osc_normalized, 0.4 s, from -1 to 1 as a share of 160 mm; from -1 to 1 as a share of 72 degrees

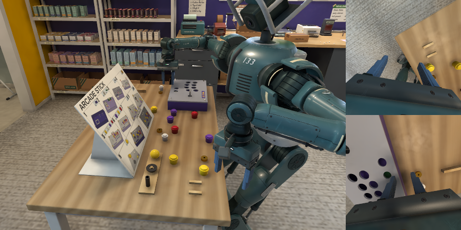R 306 -417 88, 1 4 -100, 93 -36 0, 39. L 308 358 104, 0 1 -100, 48 -88 0, 81. Base. Camera 585 795 572, -21 -85 -49, -97 25 0

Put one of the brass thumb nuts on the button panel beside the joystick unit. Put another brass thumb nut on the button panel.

[0.589, -0.059, -0.002, 0.046, -0.026, -0.042, 0.29, -0.004, -0.539, -0.149, -0.007, 0.002, 0.095, 0.30, 0.000, 0.000, 0.000]
